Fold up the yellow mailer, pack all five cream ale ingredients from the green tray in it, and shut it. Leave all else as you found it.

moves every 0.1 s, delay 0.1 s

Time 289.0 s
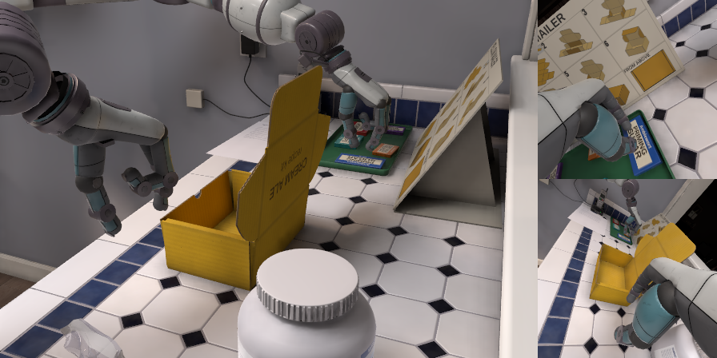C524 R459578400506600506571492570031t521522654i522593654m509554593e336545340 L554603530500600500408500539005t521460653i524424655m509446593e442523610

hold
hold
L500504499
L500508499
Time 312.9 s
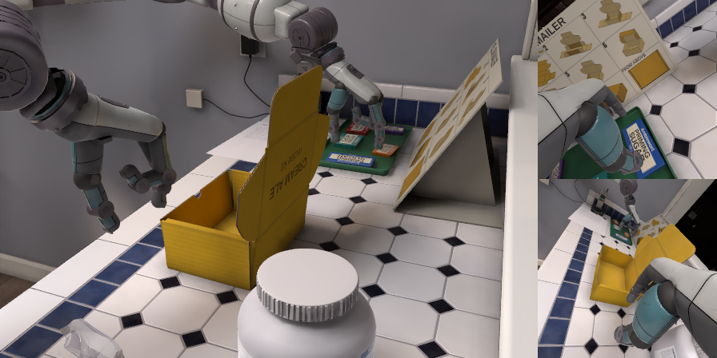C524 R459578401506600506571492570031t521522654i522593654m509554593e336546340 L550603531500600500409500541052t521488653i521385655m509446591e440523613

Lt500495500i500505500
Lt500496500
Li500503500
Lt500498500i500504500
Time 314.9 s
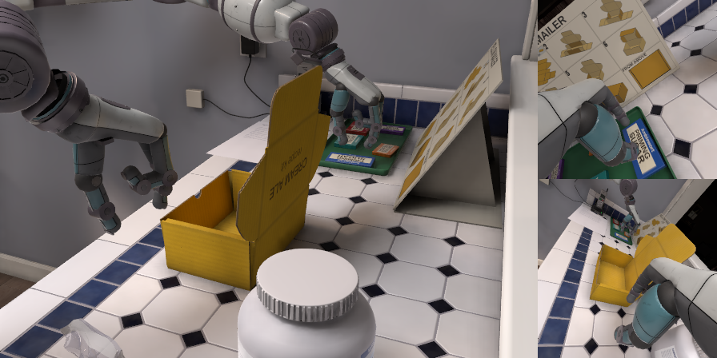C524 R459578400506600506571492570031t521522654i522593654m509554593e336546340 L550603532500600500409499541018t521469653i523415655m509446593e440523613

Lt500496500i500505500
Lt500496500i500505500
Lt500495500i500505500
Lt500495500i501506500
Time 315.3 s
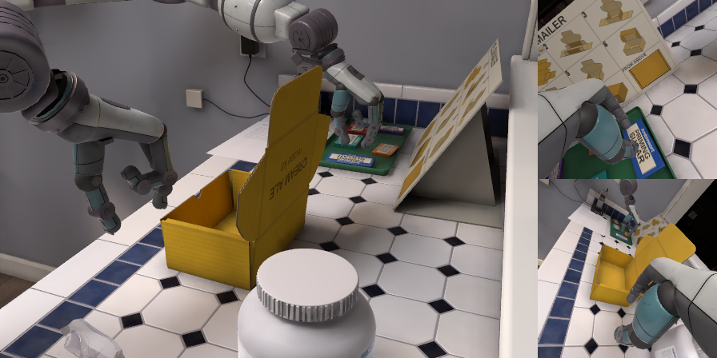C524 R459578400506600506571492570031t521522654i522593654m509554593e336546340 L550603532500600500409499541010t522464653i523421655m509446593e440523613

Lt500495500i501505500
Lt500495500i501506500
Lt500495500i501505500
Lt499495500i500505500
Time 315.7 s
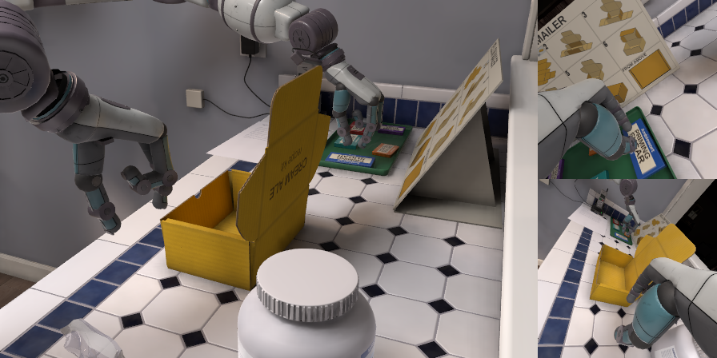C524 R459578400506600506571492570031t521522654i522593654m509554593e336546340 L550603532500600500409499541000t522458654i524428655m509446593e440523613

Lt499495500i500506500
Lt500501500i500497500
L500502500t500506499i499492499
L499503500t500510499i498485500
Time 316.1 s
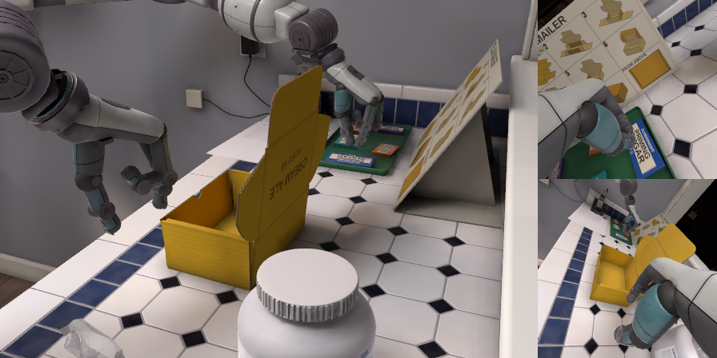C524 R459578400506600506571492570031t521522654i522593654m509554593e336546340 L550603532500600500409500541000t521456653i524429655m509446593e440523613

L499503501t500512500i498488500
L499503501500499500500t500512501i499489500
L499503501t500511500i499490499
L499503500500499499500t500511500i499489500
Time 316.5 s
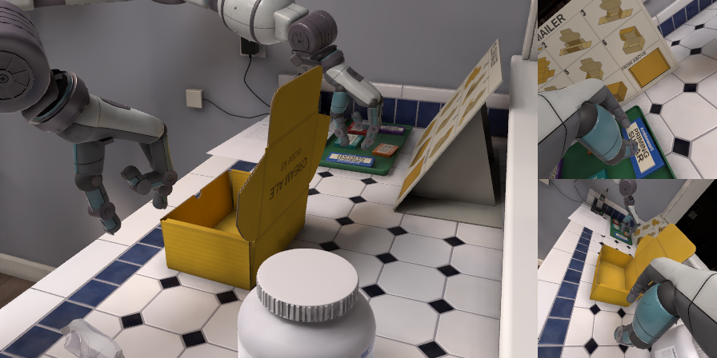C524 R459578401506600506571492570031t521522654i522593654m509554593e336546340 L550604532499600500409499540018t521469653i523415655m509446593e440523613

L499503500t500511500i499489500
L499504500t500512500i499489500
L499504500500499500500t500512500i499490500
L499503500t501511500i500490500
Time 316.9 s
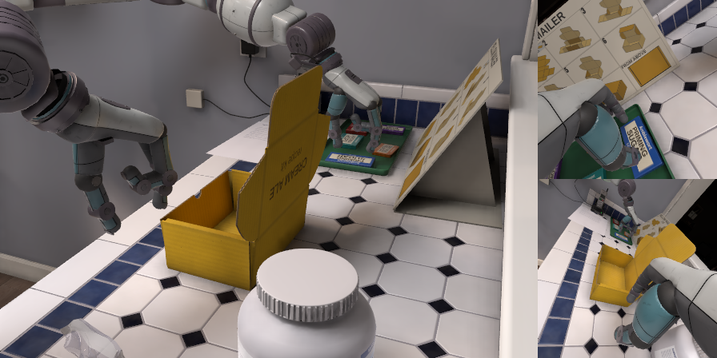C524 R459578400506600506571492570031t521522654i522593654m509554593e336546340 L550606532500600500408500540039t521483653i521401655m509446593e440524613

L499503500t500511500i500489500
L499503501t500511500i500489500
L499503501499499500500t500511500i500489500
L499503500t500511500i500490500
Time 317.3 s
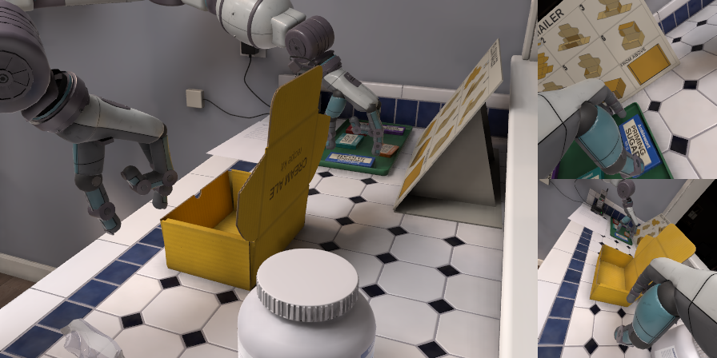C524 R459578400506600506571492570031t521522654i522593654m509554593e336546340 L549607532500600500408500538063t521499653i521385655m509446593e439524614

L499503500500499499500t500511500
L499503500i500494499
L499503500
L499503500500499500500
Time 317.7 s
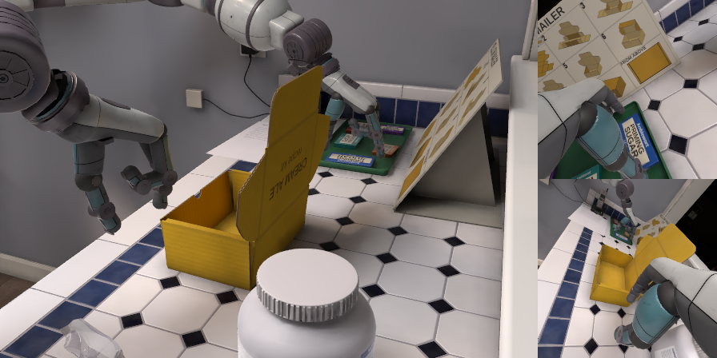C524 R459578400506600506571492570031t521522654i522593654m509554593e336546340 L549608532501600500407501538078t521509653i521376654m509446593e439524614

L499503500
L500503501
L500503501
L499504500500499500500
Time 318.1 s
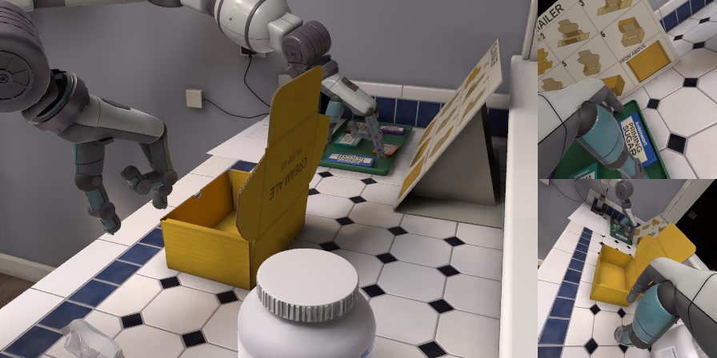C524 R459578400506600506571492570031t521522654i522593654m509554593e336546340 L549609532501600500407501537079t521510653i521375654m509446593e439525614

L499506500
L500508500
L500508500e501499498
L500507500
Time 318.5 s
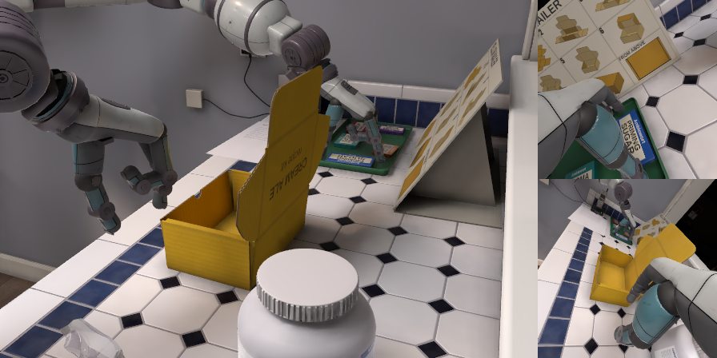C524 R459578401506600506571492570031t521522654i522593654m509554593e336546340 L548613532501600500407501536079t521510653i521375654m509446593e439525613

L500504500
hold
hold
hold
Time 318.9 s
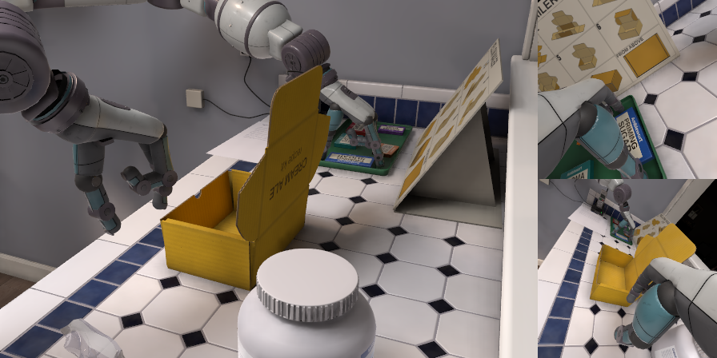C524 R459578400506600506571492570031t521522654i522593654m509554593e336546340 L548614532501600500407501536079t521510653i521375654m509446593e440525613

hold
Li500501500
Lt500496500i500506501
Lt500495500i500507500
Lt500495500i500506500
L501500500t500495500i500505500
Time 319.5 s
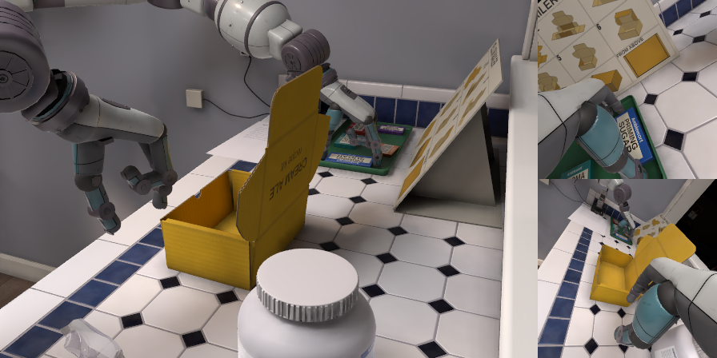C524 R459578401506600506571492570031t521522654i522593654m509554593e336546340 L548614532501600500407501536071t521506653i521382654m509446593e440525613

Lt500496501
Lt500491502i500508502m500500497
Lt500486502i501514502m500501496
Lt500484502i501515502m500500496
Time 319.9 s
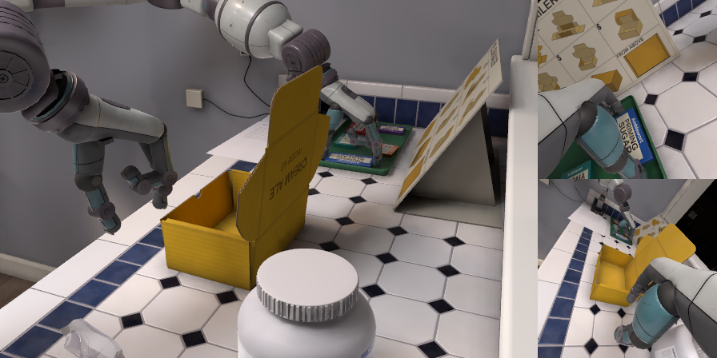C524 R459578400506600506571492570031t521522654i522593654m509554593e336546340 L549614532501600500407501536069t521505653i521384655m509446590e440525613

Lm500500496
L500501500t501485502i501514501m500500496
Lm500500496
Lm500500496
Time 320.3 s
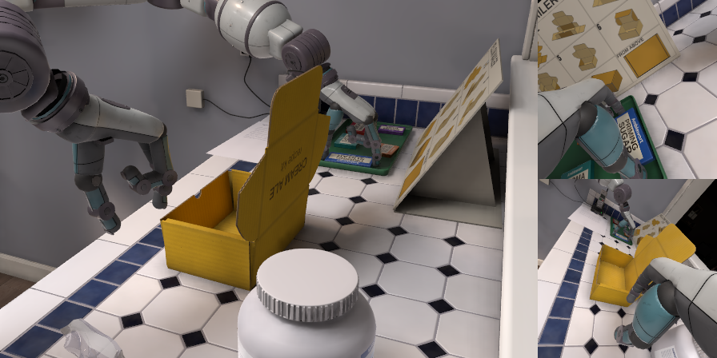C524 R459578400506600506571492570031t521522654i522593654m509554593e336546340 L549614532501600500407501536069t521504653i521384655m509446584e440525613

hold
Lm500500496
L500498500
L500493500
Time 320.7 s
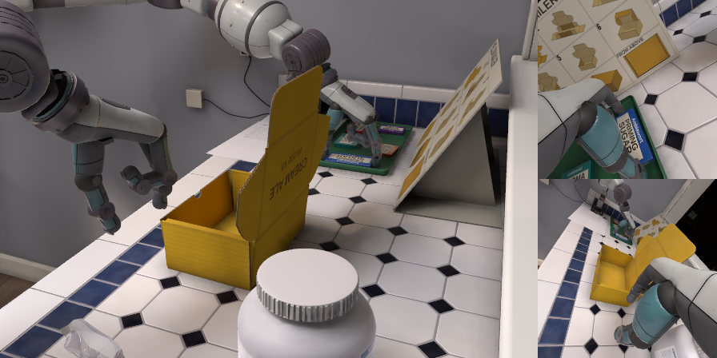C524 R459578400506600506571492570031t521522654i522593654m509554593e336546340 L548613532501600500407501536069t521504653i521384655m509446580e440525613

L500483500m500498498
L500474500
L500477500
hold
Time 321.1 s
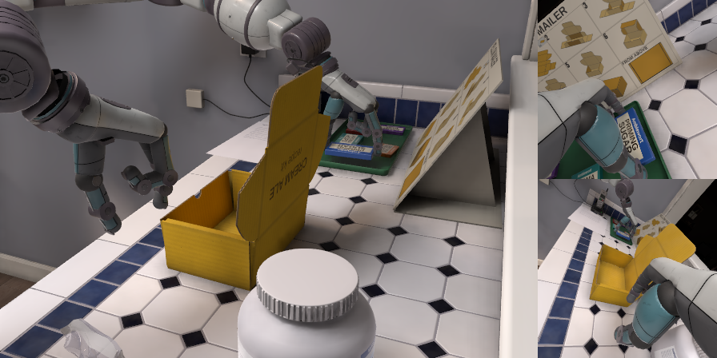C524 R459578401506600506571492570031t521522654i522593654m509554593e336545340 L548605533501600500407501536069t521504653i521384655m509444579e438523615

L500498499
hold
hold
L497488498500508500500
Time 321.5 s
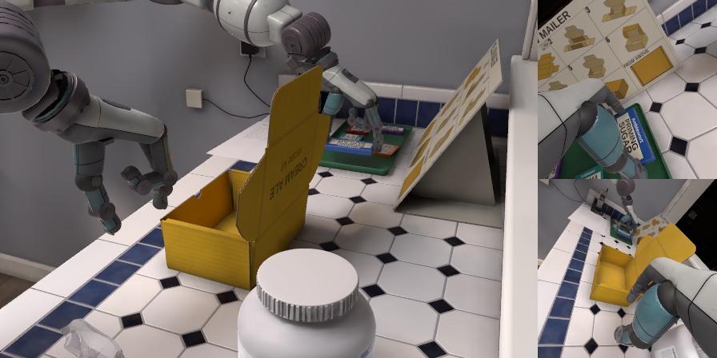C524 R459578400506600506571492570031t521522654i522593654m509554593e336546340 L549605532501600500407501536069t521504653i521384655m509444579e438523615

L492470496500520500500
L485459489500529501500e494489507
L473464477500532501500
L464473464500531501500
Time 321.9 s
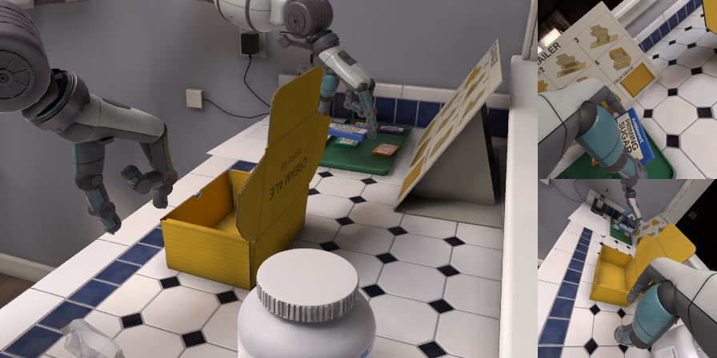C524 R459578401506600506571492570031t521522654i522593654m509554593e336545340 L542591527501600500426501567069t521504653i521384655m509444579e437520617

L457486455500528502500
L454493451500525502500e505500494
L453496450500523501500e507497491
L454495450500523501500e510498486
